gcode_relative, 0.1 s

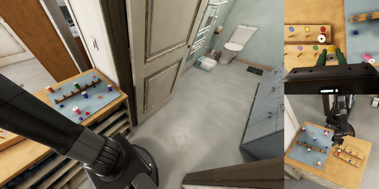R 540 181 136, 0 -1 -100, -5 -100 1, 29. Base. Head -45 48. Camera -113 -55 576, 47 -47 -74, -71 -71 0

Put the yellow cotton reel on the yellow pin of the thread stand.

G91 G1 X7.2 Y18.7 Z-0.4 A0.0 B0.0 C0.0 S0.2
